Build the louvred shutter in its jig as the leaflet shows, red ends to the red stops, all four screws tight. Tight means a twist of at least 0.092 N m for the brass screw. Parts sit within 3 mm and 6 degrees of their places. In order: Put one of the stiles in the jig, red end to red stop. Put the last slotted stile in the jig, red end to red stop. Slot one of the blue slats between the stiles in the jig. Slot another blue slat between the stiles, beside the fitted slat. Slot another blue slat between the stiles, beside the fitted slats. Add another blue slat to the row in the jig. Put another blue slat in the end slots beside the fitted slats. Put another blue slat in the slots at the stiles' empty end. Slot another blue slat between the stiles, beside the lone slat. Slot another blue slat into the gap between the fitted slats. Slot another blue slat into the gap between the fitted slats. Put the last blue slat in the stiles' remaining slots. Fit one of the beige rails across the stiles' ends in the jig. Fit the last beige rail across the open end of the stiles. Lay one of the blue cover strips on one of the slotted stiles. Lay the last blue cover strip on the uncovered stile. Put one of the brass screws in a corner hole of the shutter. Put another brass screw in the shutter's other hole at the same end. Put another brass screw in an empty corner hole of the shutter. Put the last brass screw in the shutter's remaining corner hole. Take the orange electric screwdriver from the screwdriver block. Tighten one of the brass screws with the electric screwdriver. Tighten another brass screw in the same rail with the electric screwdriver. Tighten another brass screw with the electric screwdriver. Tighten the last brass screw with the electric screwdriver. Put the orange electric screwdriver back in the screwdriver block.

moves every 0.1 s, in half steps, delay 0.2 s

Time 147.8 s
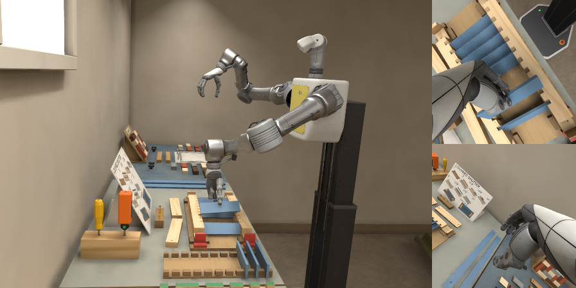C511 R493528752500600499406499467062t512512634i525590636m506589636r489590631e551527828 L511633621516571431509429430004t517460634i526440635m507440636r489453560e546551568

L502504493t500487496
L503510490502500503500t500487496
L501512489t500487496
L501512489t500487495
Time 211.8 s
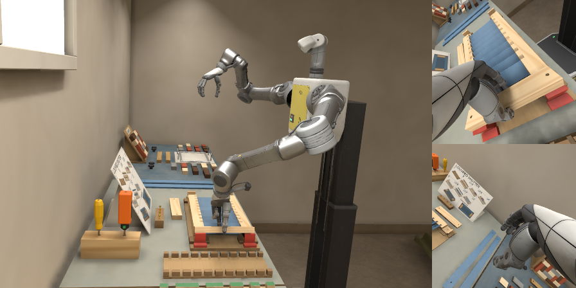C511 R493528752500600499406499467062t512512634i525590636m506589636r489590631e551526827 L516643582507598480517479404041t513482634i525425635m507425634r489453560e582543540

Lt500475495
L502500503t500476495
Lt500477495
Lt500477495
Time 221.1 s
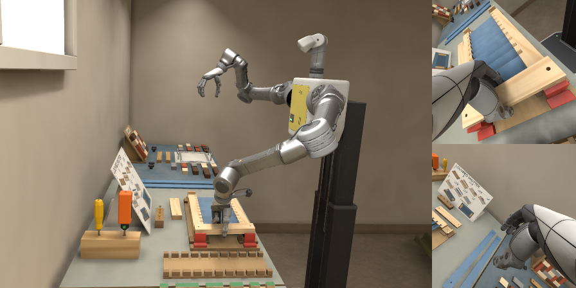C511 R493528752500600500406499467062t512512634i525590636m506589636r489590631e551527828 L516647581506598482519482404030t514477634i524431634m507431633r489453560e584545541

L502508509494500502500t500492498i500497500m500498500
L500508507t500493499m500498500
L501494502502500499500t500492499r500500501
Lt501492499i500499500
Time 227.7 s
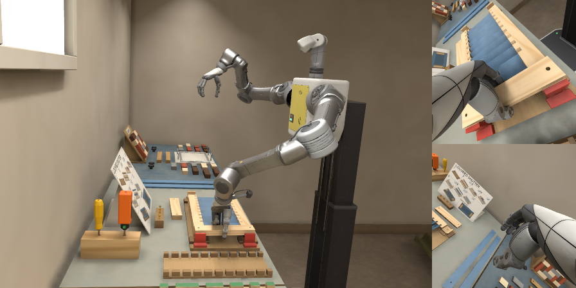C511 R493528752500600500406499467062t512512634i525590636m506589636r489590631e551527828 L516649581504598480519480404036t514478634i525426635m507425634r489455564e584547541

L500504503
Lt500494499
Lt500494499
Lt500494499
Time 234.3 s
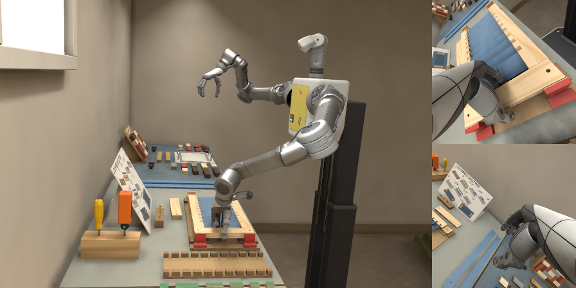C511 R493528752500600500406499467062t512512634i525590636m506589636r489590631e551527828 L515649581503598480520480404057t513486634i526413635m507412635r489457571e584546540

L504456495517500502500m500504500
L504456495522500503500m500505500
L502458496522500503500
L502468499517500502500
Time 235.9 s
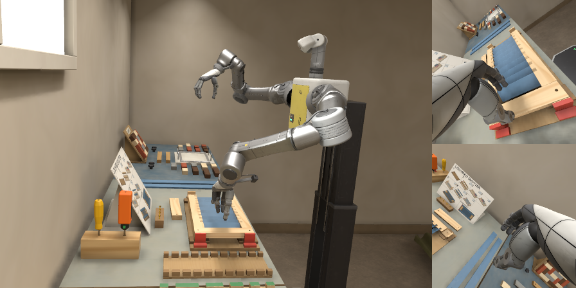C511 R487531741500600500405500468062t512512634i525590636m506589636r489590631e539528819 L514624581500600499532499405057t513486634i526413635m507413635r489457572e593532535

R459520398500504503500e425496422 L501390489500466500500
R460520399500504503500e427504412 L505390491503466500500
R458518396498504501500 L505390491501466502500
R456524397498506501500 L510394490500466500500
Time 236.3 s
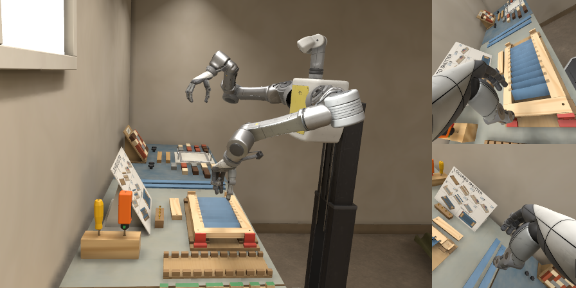C511 R478535720500600501404500471062t512512634i525590636m506589636r489590631e523527803 L514602578500600499554499416057t513486634i526413635m507413635r489457572e602516532

R456526397 L513394490500466500500
R455528399498504504500 L513394490502466499500
R453526400498504504500 L510394490502466499500
R450524399498504501500 L504392489500466500500
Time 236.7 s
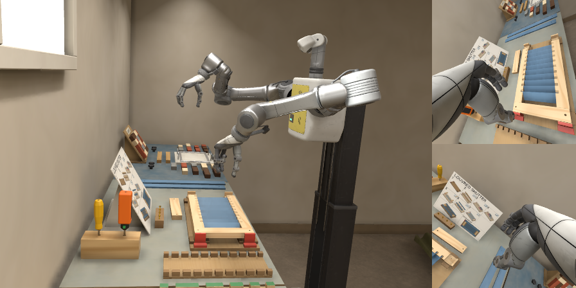C511 R469539701501600501404501474062t512512634i525590636m506589636r489590631e514529788 L516584576500600499571499429057t513486634i526413635m507413635r489457572e610504533

R450524399498504501500 L504390489500466500500
R450522399497506502500 L508392491500466500500
R451522404498506504500 L512394496500466500500
R454522404 L514394502500466500500
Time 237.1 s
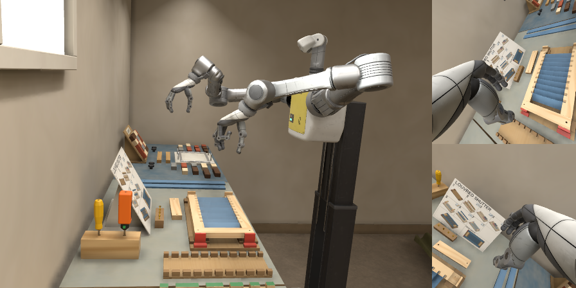C511 R459545680501600501403501477062t512512634i525590636m506589636r489590631e506531768 L517562573500600499586499448057t513486634i526413635m507413635r489457572e619492535

R456524400500504503500 L515388506502464499500
R455524403497504502500e495488395 L519392508502466499500
R455522409497504502500e503496396 L520398510500468500500
R459520421497504502500e508498403 L519416508500472500500
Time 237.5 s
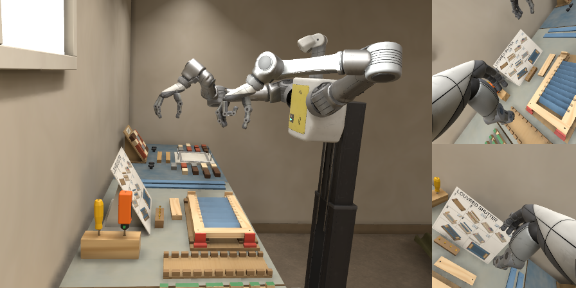C511 R449549659501600501402501480062t512512634i525590636m506589636r489590631e503530747 L519540573501600500596499472057t513486634i526413635m507413635r489457572e627484539

R469516433e511500413 L514432505500478500500
R477510454498502504500e510496437 L509452505500484500500
R488504474e508496464 L506470505500490500500
R495500491 L504486505
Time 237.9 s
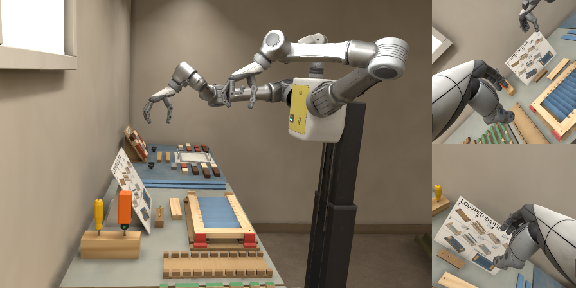C511 R441554642501600501402501482062t512512634i525590636m506589636r489590631e505528724 L522523574500600500600500491057t513486634i526413635m507413635r489457572e631481541

hold
L502496506
hold
R502498503 B499499500
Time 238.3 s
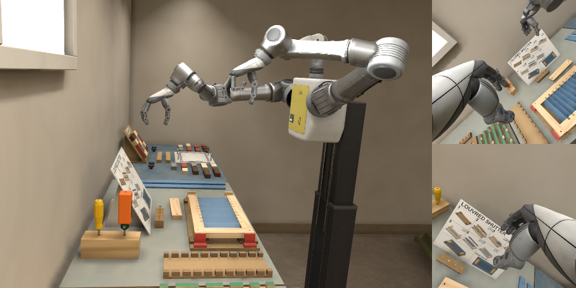C511 R440554641499600500402499483062t512512634i525590636m506589636r489590631e505527723 L523521574500600500600500493057t513486634i526413635m507413635r489457572e630481540

B492495500
L504498502 B480488499
B466480499
B457474499
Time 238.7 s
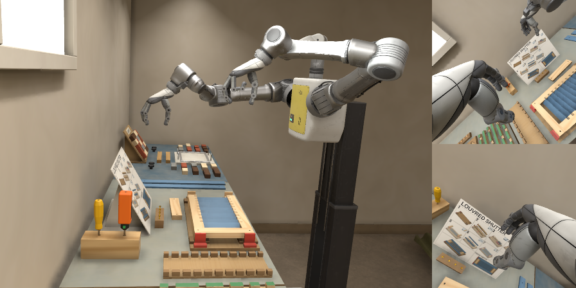C511 R440555641500600501402500483062t512512634i525590636m506589636r489590631e506527724 L523522575501600501600499493057t513486634i526413635m507413635r489457572e631481541

B454472499
B457473499
B465479499
B478487499
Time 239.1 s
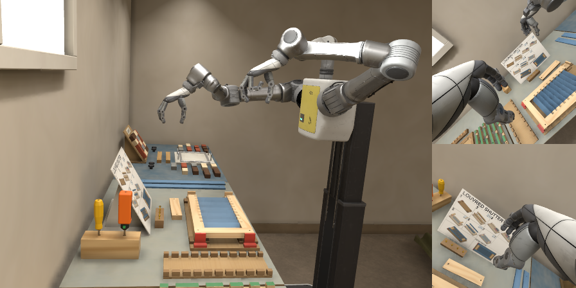C511 R458553657499600500401499483062t512512634i525590636m506589636r489590631e520528737 L541520589500600500600500492057t513486634i526413635m507413635r489457572e646481553

hold
hold
hold
hold
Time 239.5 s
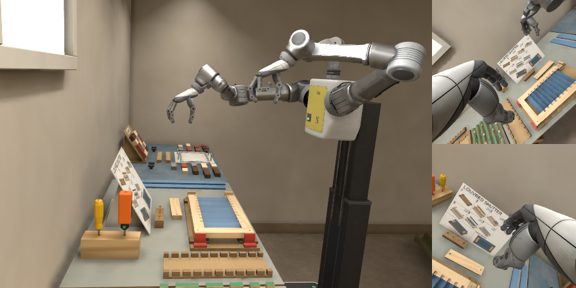C511 R463554661499600500401499483062t512512634i525590636m506589636r489590631e529527742 L546522594501600500600499492057t513486634i526413635m507413635r489457572e653482560

hold
hold
hold
hold
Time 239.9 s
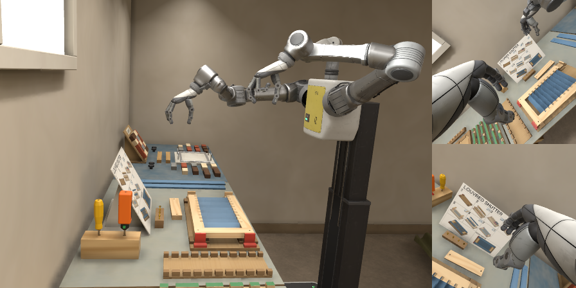C511 R464554662499600500401499483062t512512634i525590636m506589636r489590631e529527744 L547521594500600500600500492057t513486634i526413635m507413635r489457572e654481560

hold
hold
hold
R506498508 L508498507
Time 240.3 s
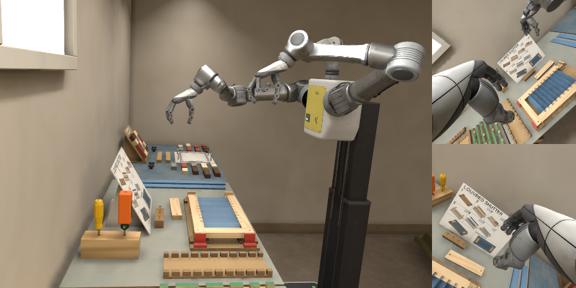C511 R463554661499600500401500483062t512512634i525590636m506589636r489590631e529527743 L546522593501600500600499492057t513486634i526413635m507413635r489457572e653481560

R505508506e502510493 L505506506e493516498
R502520503e501520492 L502520503e490528497
R501530502e501530492 L500530500e491540495
R500536500e502536493 L500536500e492542496
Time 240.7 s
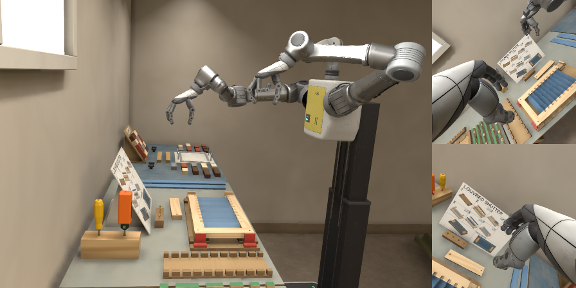C511 R464556662499600500401499483062t512512634i525590636m506589636r489590631e529530743 L546524594501600500600499492057t513486634i526413635m507413635r489457572e654483560

R501544502e501544494 L502544503e493544498
R504550505e501550494 L504552505e496546498
R504548505e502548496 L504548505e496546498
R504546505e501546494 L504546505e493548498
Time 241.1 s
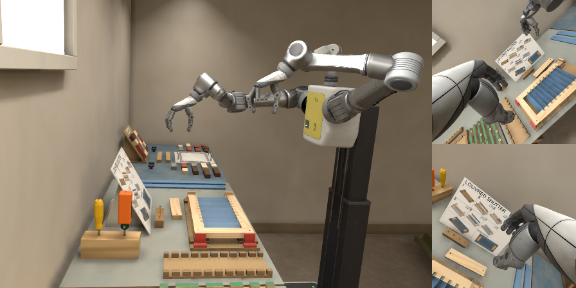C511 R463564661499600500401499483062t512512634i525590636m506589636r489590631e529536743 L546532594501600500600499492057t513486634i526413635m507413635r489457572e654489560

R504542502e502544493 L502542503e493550498
R504546502e502548493 L501546502e492552496
R501542502e502544493 L501542502e492550496
R502542503e501544494 L502542503e493548498
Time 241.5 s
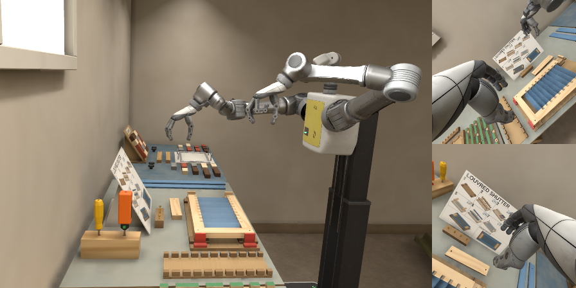C511 R464574661499600500401499483062t512512634i525590636m506589636r489590631e529546743 L546542594500600500600500492057t513486634i526413635m507413635r489457572e654498560

R502542503e501544494 L504542505e493550498
R504546505e501548494 L505546504e495552496
R502542503e502544493 L502542503e492550496
R504540502e502542493 L501540502e492548496
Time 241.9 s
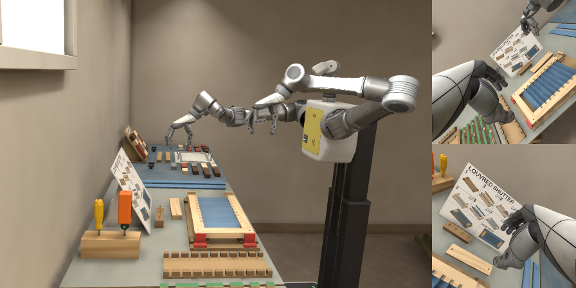C511 R463585662499600500401499483062t512512634i525590636m506589636r489590631e529557743 L546552594501600500600500492057t513486634i526413635m507413635r489457572e654510560

R501538502e501540494 L501540502e492546496
R502538503e501540494 L502538503e493546498
R502540503e501542494 L502540503e493546498
R502544503e501546494 L502542503e495548496
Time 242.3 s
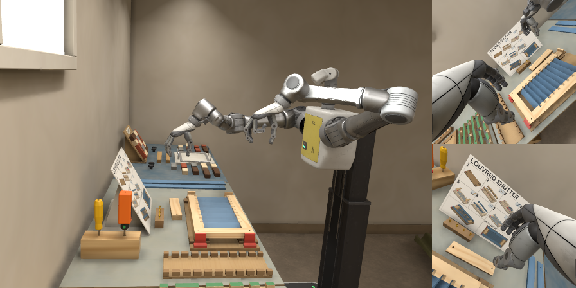C511 R463593661499600500401499483062t512512634i525590636m506589636r489590631e529566743 L546561594501600500600499492057t513486634i526413635m507413635r489457572e654519560

R502542503e501544494 L502542503e495548496
R502542503e501542494 L502542503e495548496
R502540503e501542494 L502542503e493548498
R502540503e501544494 L502540503e493548498
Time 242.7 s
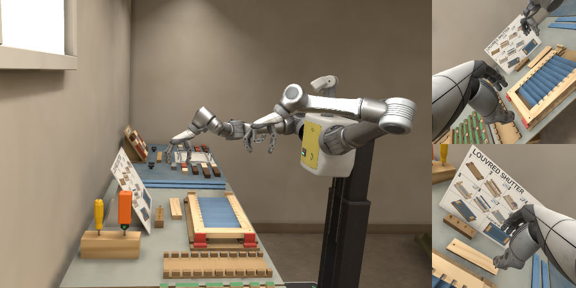C511 R463602661499600500401499483062t512512634i525590636m506589636r489590631e529575743 L546570594501600500600499492057t513486634i526413635m507413635r489457572e654528560

R502542503e501544494 L504542502e493550498
R502542503e501544494 L504542502e495550496
R501542502e501544494 L501542502e493548498
R503544500e502546493 L501544502e493548498
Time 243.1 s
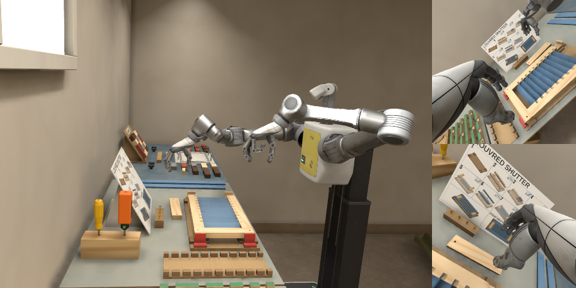C511 R463611662499600500401499483062t512512634i525590636m506589636r489590631e529584743 L546579594500600500600500492057t513486634i526413635m507413635r489457572e654537560

R504544502e501546494 L502544503e493550498
R502540503e501542494 L502538503e492552496
R502530503e501538494 L502530503e492550496
R502520503e501528494 L502520503e492538496
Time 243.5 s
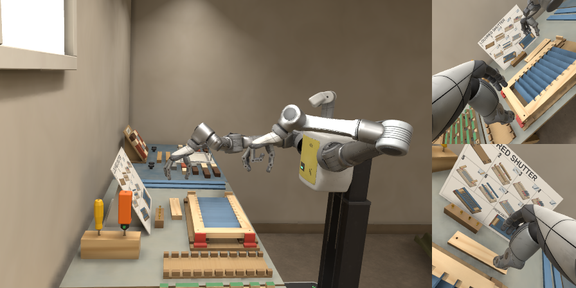C511 R464621661499600500401499483062t512512634i525590636m506589636r489590631e529593743 L546588594501600500600499492057t513486634i526413635m507413635r489457572e654547560

R502512503 L502512503e493522498
L502504503e493508498
hold
hold
